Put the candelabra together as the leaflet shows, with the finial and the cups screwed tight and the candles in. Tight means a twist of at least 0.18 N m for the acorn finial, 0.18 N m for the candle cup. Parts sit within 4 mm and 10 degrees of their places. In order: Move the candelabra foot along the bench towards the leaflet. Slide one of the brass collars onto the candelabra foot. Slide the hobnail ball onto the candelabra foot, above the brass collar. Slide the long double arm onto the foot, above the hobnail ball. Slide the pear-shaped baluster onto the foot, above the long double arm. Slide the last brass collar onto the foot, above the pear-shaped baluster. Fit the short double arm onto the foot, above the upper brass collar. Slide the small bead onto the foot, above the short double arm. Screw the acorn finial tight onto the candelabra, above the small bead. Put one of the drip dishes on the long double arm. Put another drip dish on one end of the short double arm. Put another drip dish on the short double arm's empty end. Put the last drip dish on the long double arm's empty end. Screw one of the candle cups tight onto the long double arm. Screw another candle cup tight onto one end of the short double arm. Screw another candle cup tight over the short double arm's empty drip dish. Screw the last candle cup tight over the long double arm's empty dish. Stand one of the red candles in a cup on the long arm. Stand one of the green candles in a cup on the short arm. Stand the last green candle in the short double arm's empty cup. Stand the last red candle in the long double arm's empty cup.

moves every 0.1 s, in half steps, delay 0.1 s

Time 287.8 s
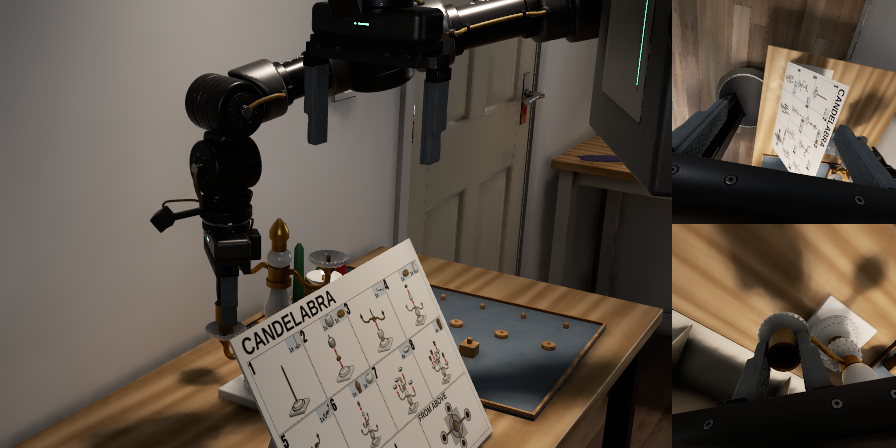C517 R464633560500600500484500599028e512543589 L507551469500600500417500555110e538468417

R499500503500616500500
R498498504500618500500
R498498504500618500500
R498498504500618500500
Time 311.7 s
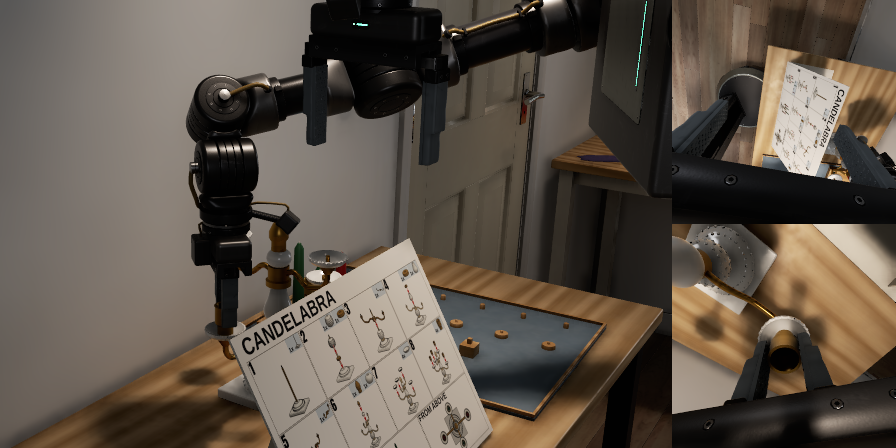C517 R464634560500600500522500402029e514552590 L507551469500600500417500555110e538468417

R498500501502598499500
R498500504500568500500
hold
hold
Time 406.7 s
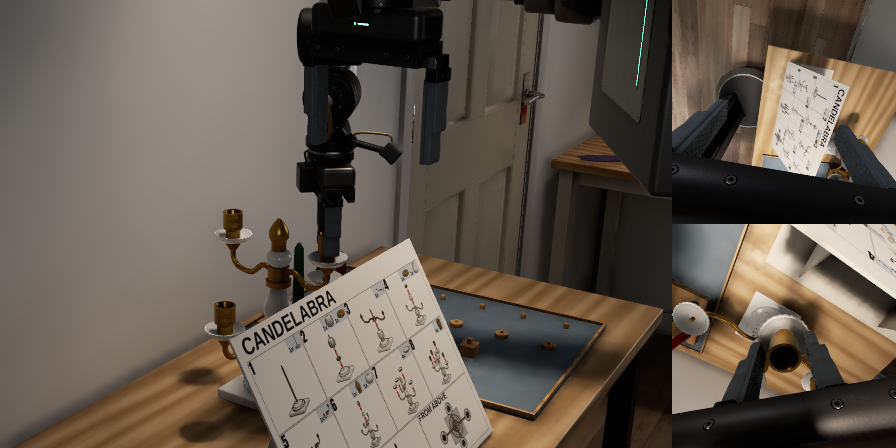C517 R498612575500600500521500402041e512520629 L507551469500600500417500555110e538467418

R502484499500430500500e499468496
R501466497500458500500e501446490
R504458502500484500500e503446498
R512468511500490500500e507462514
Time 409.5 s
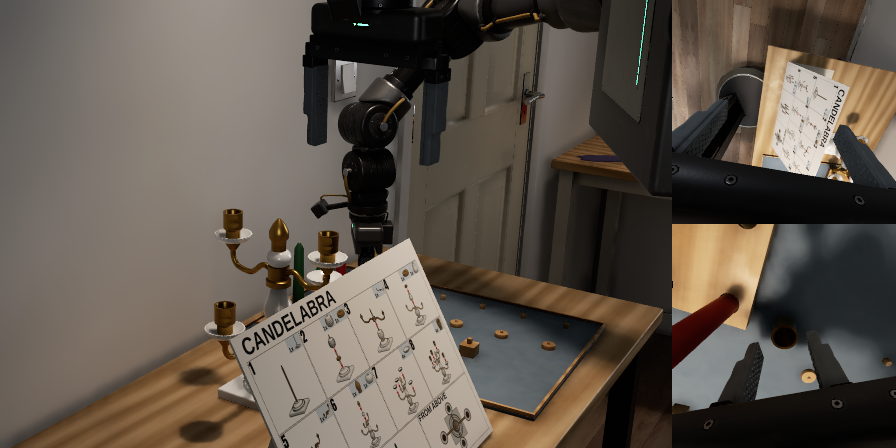C517 R515659657500600500495500600046e550542677 L507551469500600500417500555110e538467418

R498534501
R500540500
R499534498
R500528500
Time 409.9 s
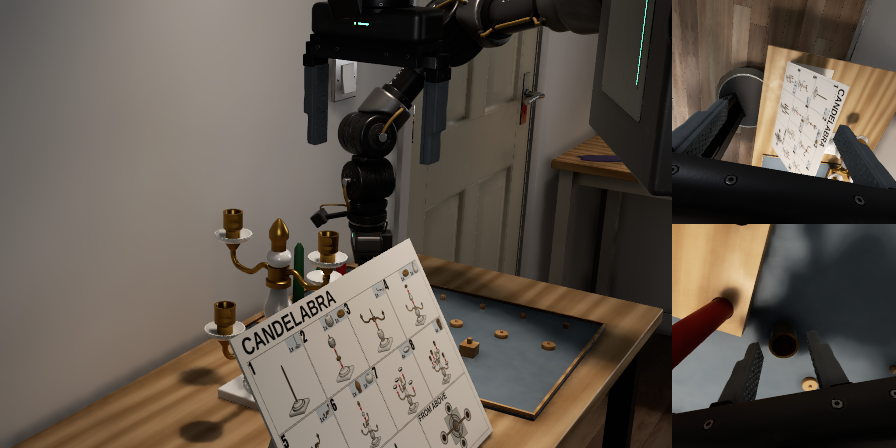C517 R515664657501600500495500600046e548546675 L507551469500600500417500555110e538467418

R502522499
R502512499
R500506500
R500502500
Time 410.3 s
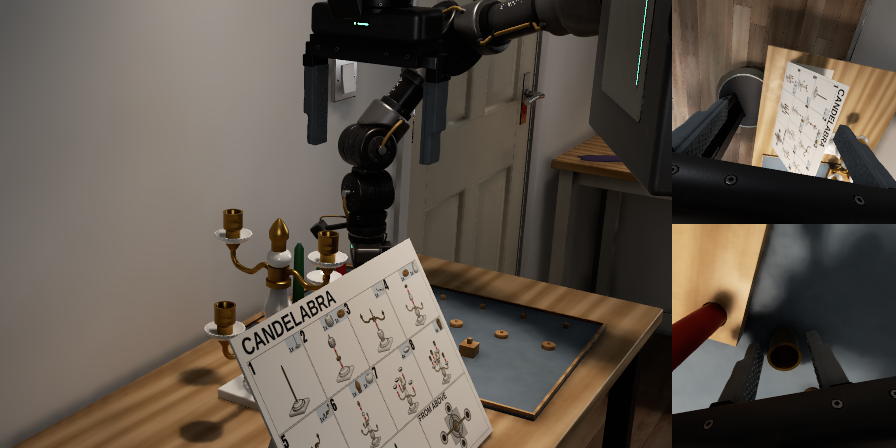C517 R515669657500600500495500600046e548549673 L507551469500600500417500555110e538467418

hold
R500500500498500501472
hold
hold
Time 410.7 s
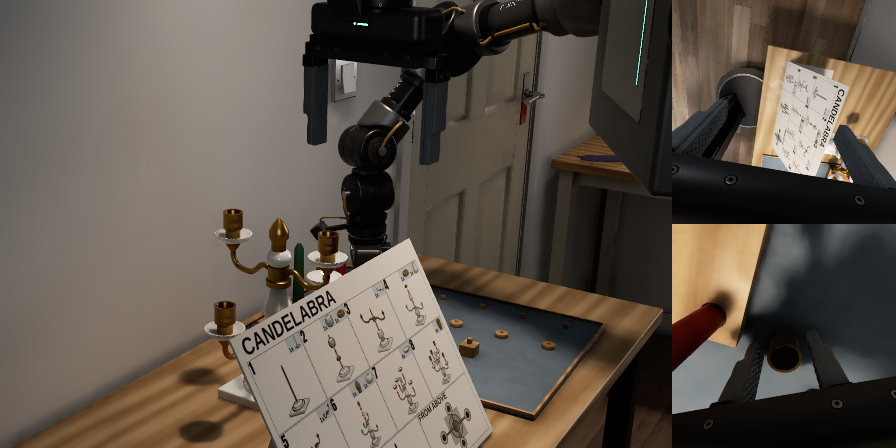C517 R515669657500600500495500600046e548549673 L507551469500600500417500555110e538467418

hold
hold
hold
R500496500
R500480500
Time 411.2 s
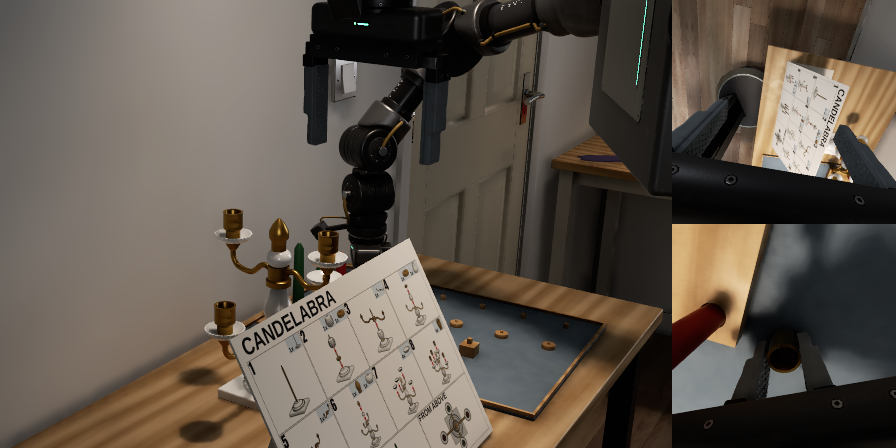C517 R515669657500600500495500600029e548549673 L507551469500600500417500555110e538467418

R499462503
R498450501
R499452498
R501468497
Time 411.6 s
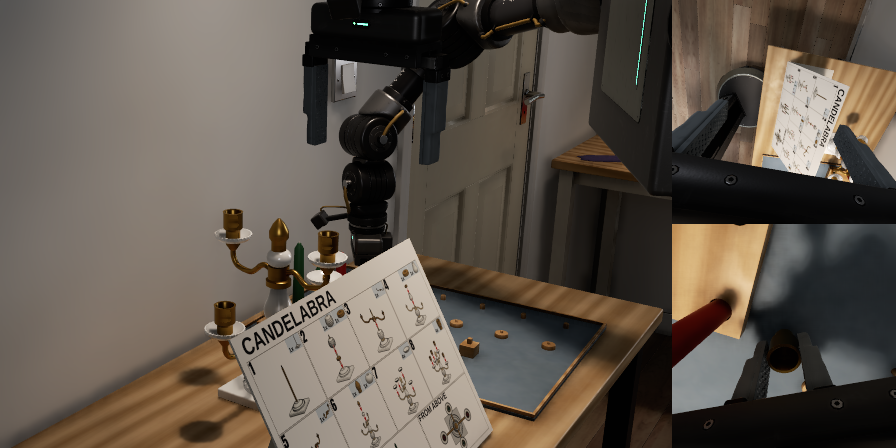C517 R514663657500600500495500600029e549545676 L507551469500600500417501555110e538467418

hold
hold
hold
R502476496500490500500
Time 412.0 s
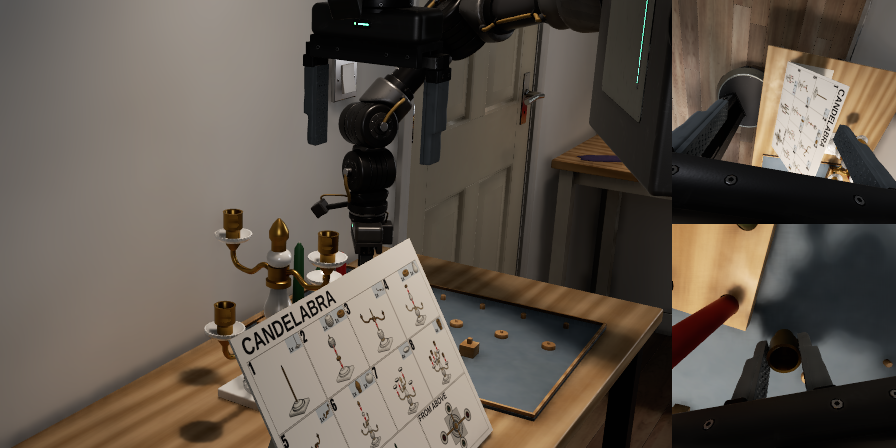C517 R515659657500600500495500600029e550543677 L507551469500600500417500555110e538467418

R505448489500476500500
R507416471500452500500
R507396450502430499500
R498388425502412499500e486442500
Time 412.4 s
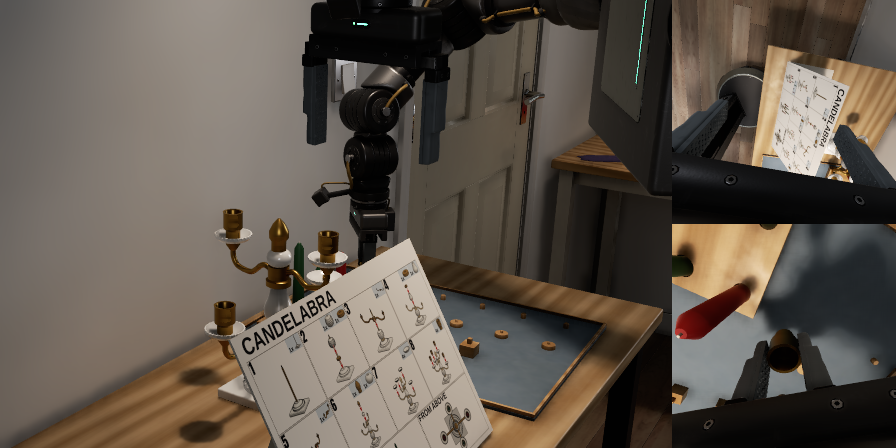C517 R515650655500600500479500598029e552537680 L507551469500600500417501555110e538467418

R487398405500402500500e463446481
R469414391499396498500e434452455
R451436386501398497500
R432462389501408497500
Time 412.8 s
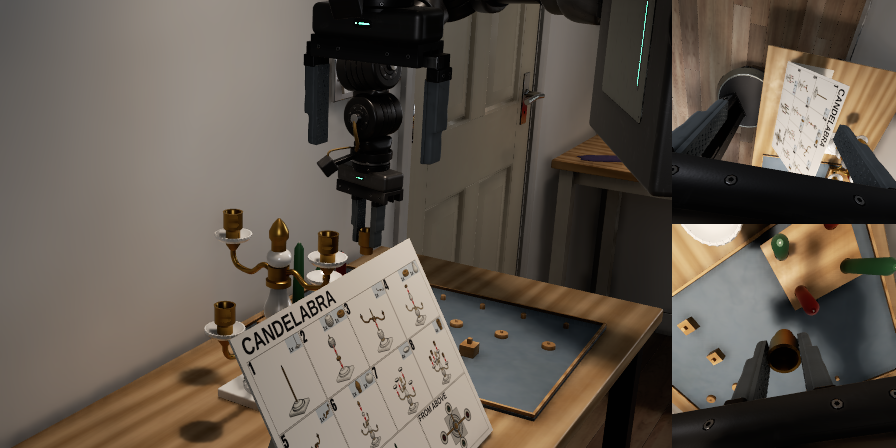C517 R513630638499600500425500566029e545526677 L507551469500600500417500555110e538467418

R425486401500426500500
R438506428500452500500
R459514456498474501500
R481512482
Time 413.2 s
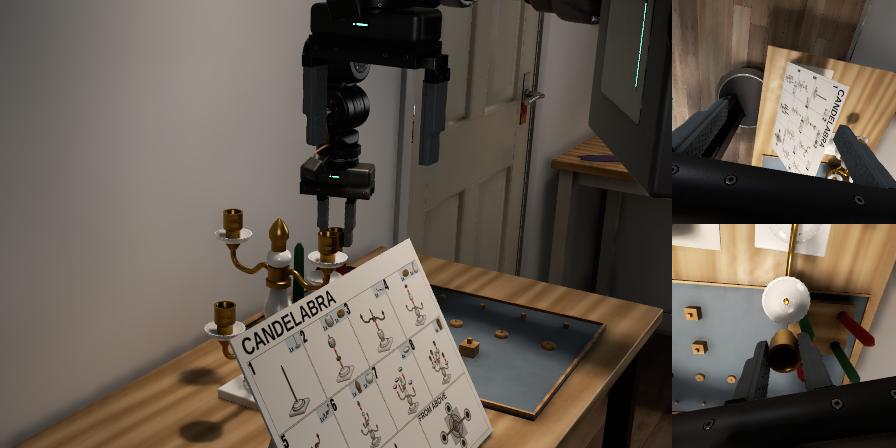C517 R500626618500600500402500519029e529523660 L507551469500600500417500555110e538467418

R494504494
hold
hold
hold
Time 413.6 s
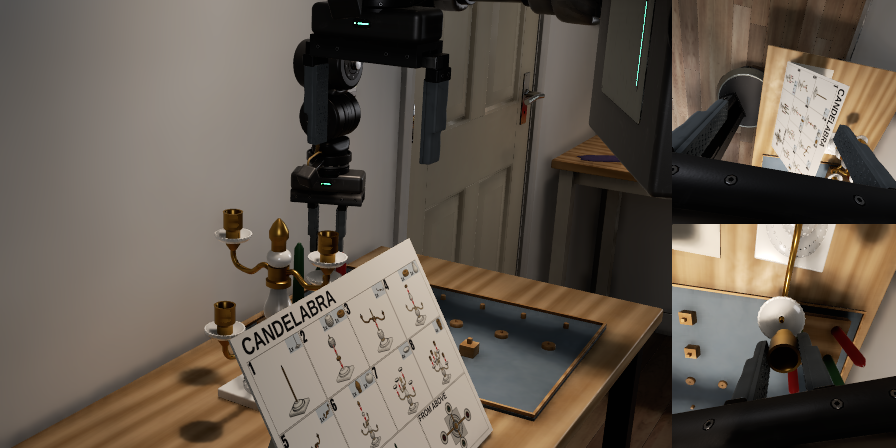C517 R497627616500600499401500515029e527524658 L507551469500600499417500555110e538467418

R497506488
R496510479
R497516481
R499516488
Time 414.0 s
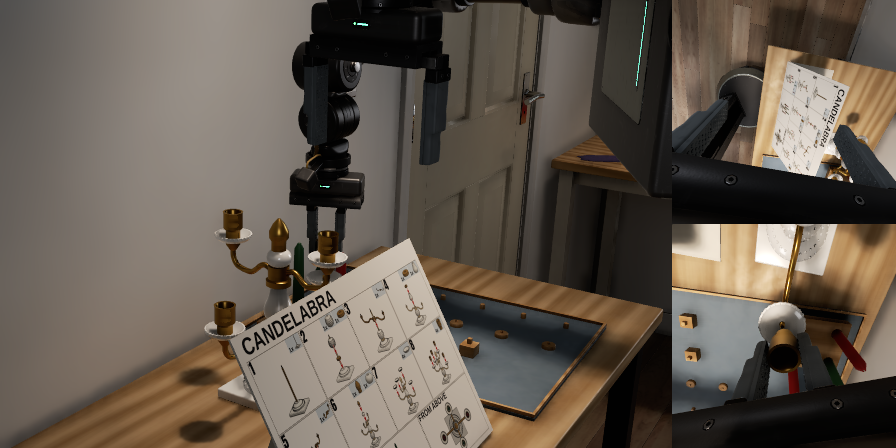C517 R497628614500600499401500515029e526525656 L507551469500600500417500555110e538468418

hold
hold
R500500500
hold
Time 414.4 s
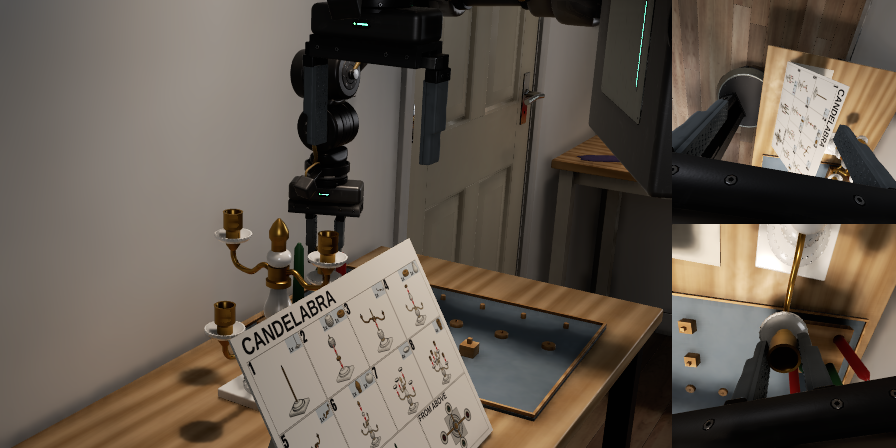C517 R497631613500600500401500515029e525527655 L507551469500600500417500555110e538467418

hold
R502510499
R502518499
R502516499
hold
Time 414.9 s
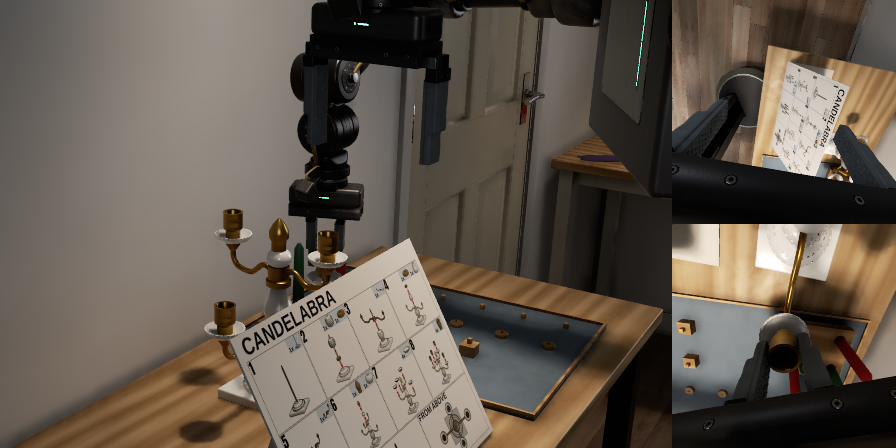C517 R497632613500600500401500515029e525528654 L507551469500600500417500555110e538468418

hold
hold
R499502498500544500500
R499504498500588500500
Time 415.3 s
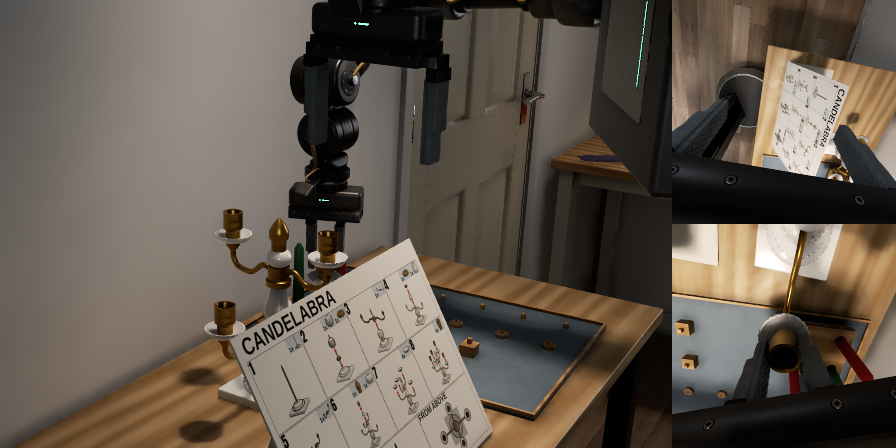C517 R497633613500600500401500517029e525528654 L507551469500600500417500555110e538467418

R498504497500614500500
R498504497500616500500e504518502
R498502497500618500500
R498502497500616500500
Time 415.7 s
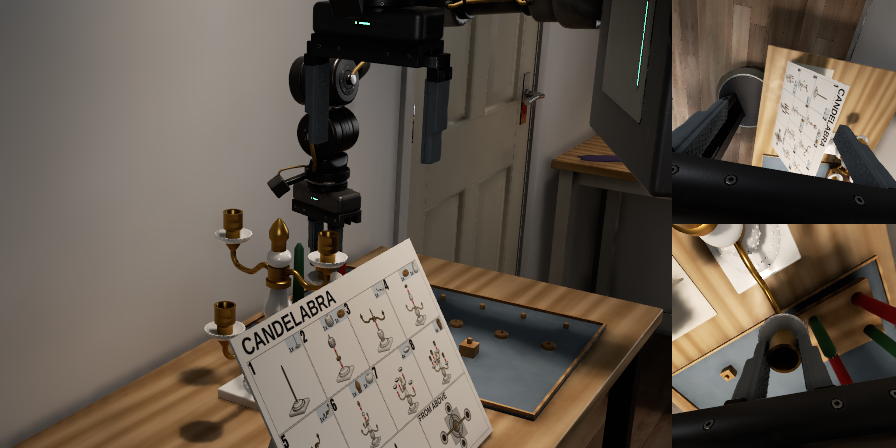C517 R497633613500600500440500580029e526532655 L507551469500600500417500555110e538467418

R499502498500616500500
R499502498500616500500
R499502498500618500500
R499502498500618500500e502514499
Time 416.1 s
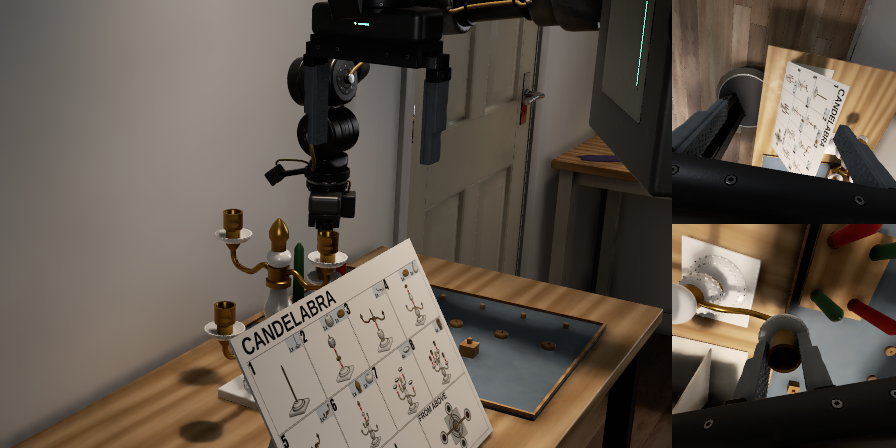C517 R497633613500600500515500599029e527536657 L507551469500600500417500555110e538467418

R499502498500618500500
R499502496500618500500
R499502496500618500500e503510501
R501500497500616500500e499500498
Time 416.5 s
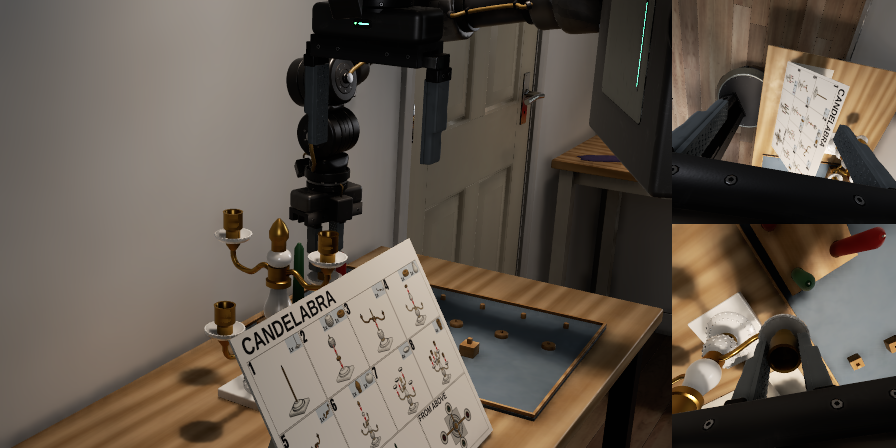C517 R497633613500600500582500558029e529539657 L507551469500600500417500555110e538468418

R501500497500618500500
R501500497500618500500e499500498
R501500497500616500500e500498500
R501500497500618500500
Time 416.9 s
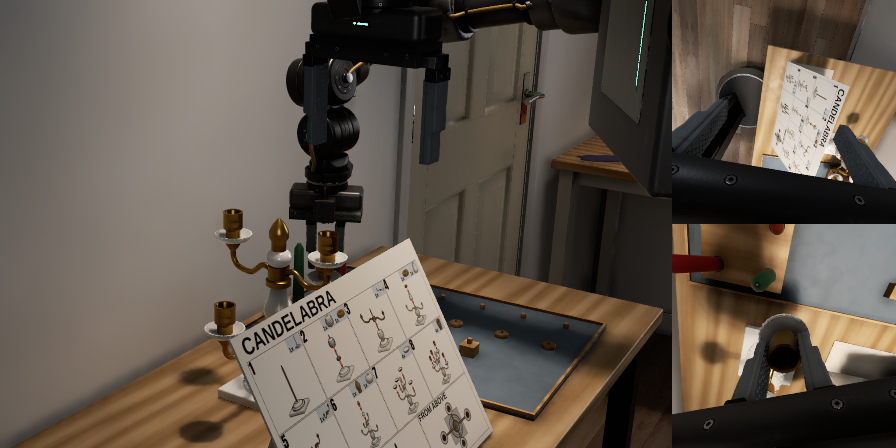C517 R497633613500600500598500482029e529540657 L507551469500600500417501555110e538467418

R501502497500616500500e500500500
R501502497500618500500e496494498
R501502497500618500500
R501500497498616501500e500500500
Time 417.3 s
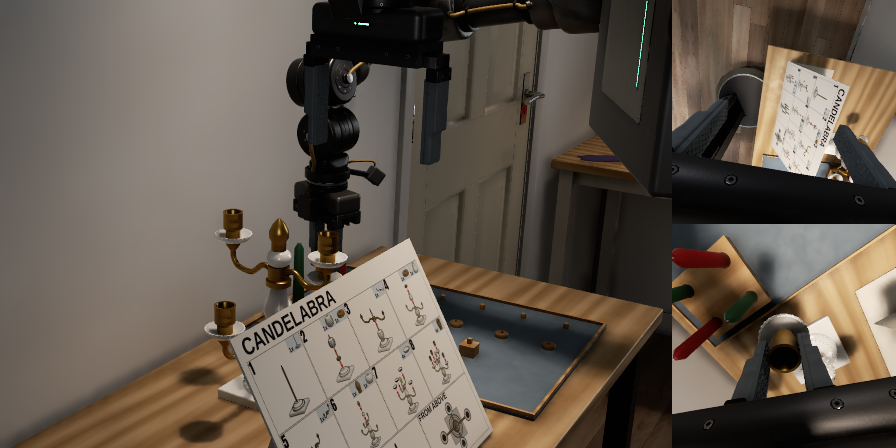C517 R497633613500600500555500417029e528539657 L507551469500600500417500555110e538468418

R501502497498616501500
R501502497500610500500e499500498
R501502497500572500500
hold
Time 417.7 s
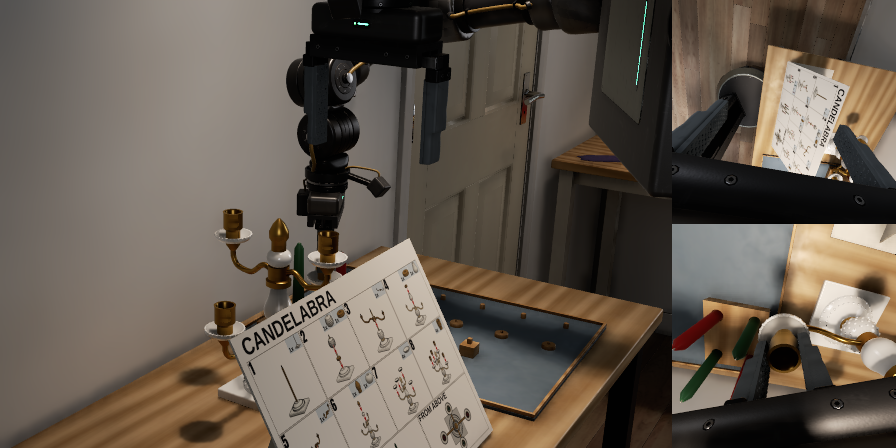C517 R497633613500600500483500401029e529539657 L507551469500600500417501555110e538467418

R499502498500506500500
hold
hold
R499502498500500500514
R499502498500500500510
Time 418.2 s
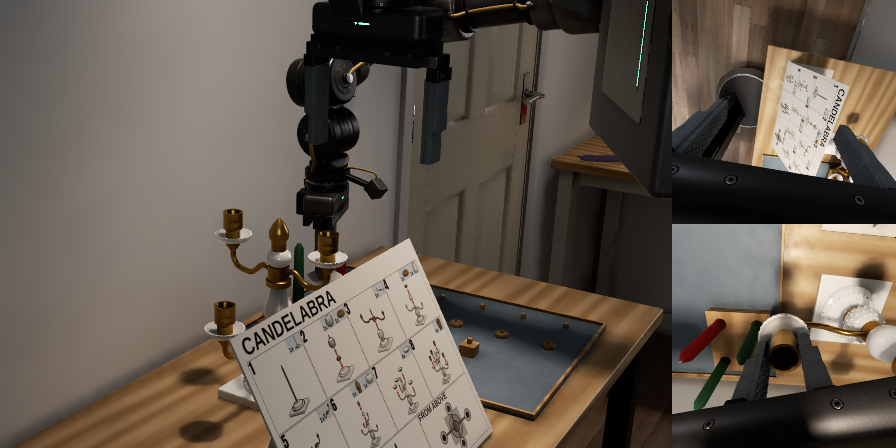C517 R497633613500600500476500403029e529539657 L507551469500600500417500555110e538468418

hold
hold
R500498500500476500500
R503498501500434500500
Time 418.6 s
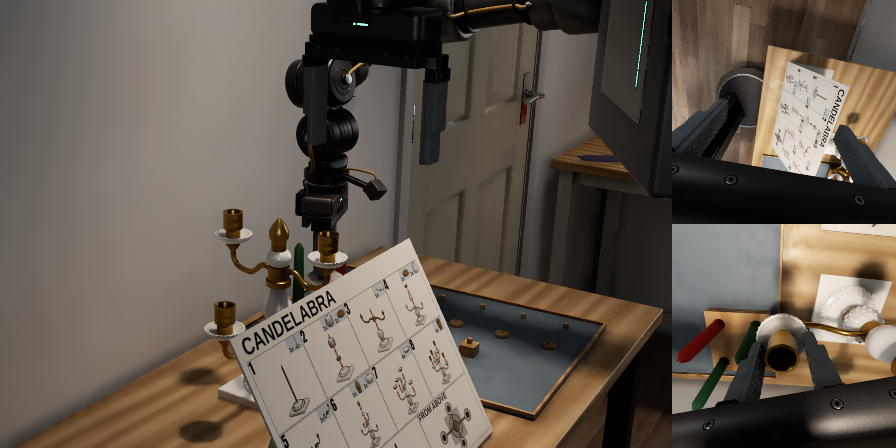C517 R497633612500600500477500403039e528540657 L507551469500600500417501555110e538468418

R500498500500398500500
R500500500500386500500
R497500499500384500500e492478496
R500500500500384500500
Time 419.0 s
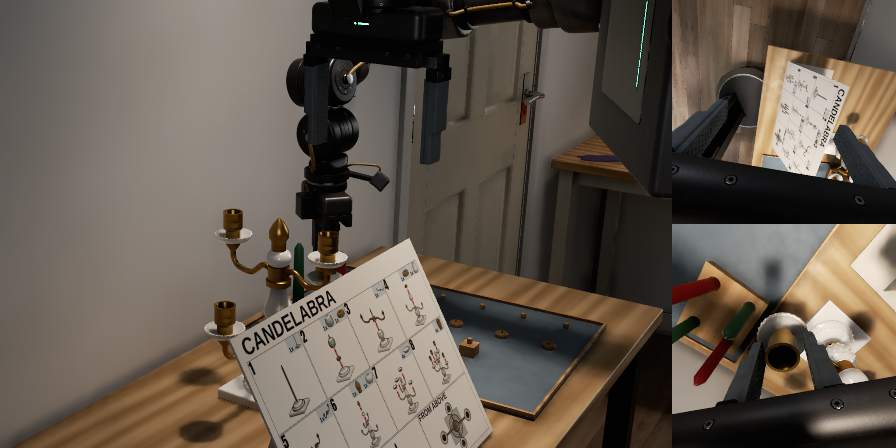C517 R497633612500600500543500410039e528538657 L507551469500600500417500555110e538468418

R500498500500384500500
R503500501500386500500
R500500500500386500500e494482494
R500500500500384500500
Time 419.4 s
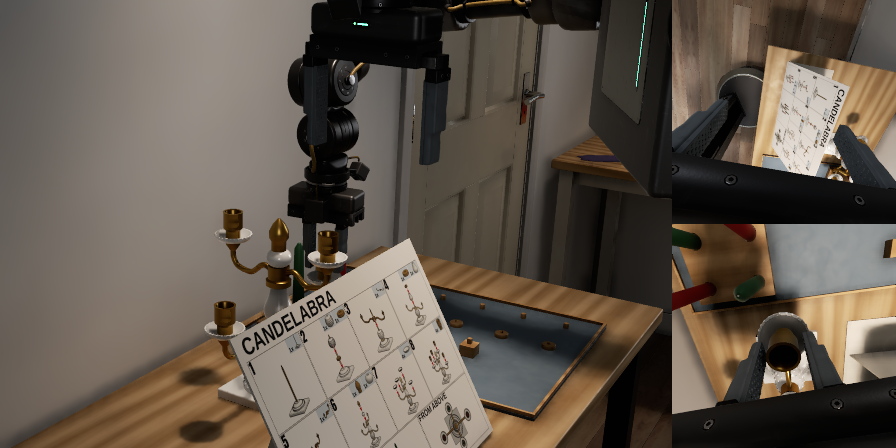C517 R497633612500600500595500468039e527534656 L507551469500600500417500555110e538468418

R500500500500384500500e493478493
R500500500500384500500
R500498500500384500500
R500498500500384500500e491476489
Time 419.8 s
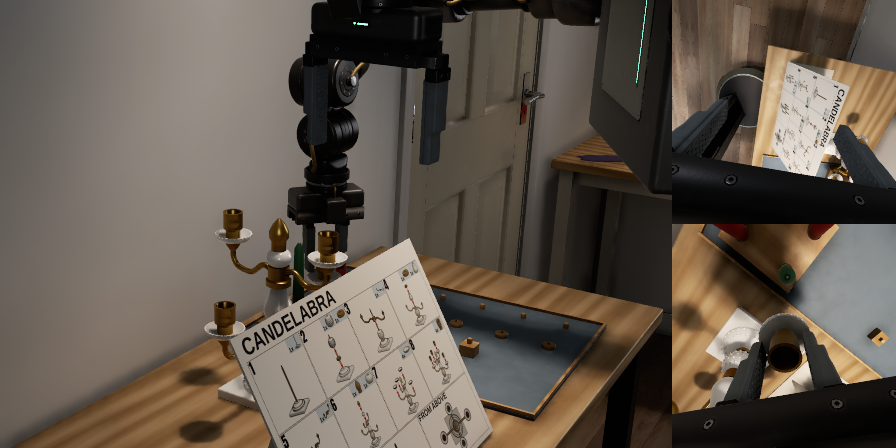C517 R497633612500600500589500546039e525530655 L507551469500600500417501555110e538467418

R500498500500384500500
R500500500500384500500
R500500500500384500500e501496502
R500500500500384500500
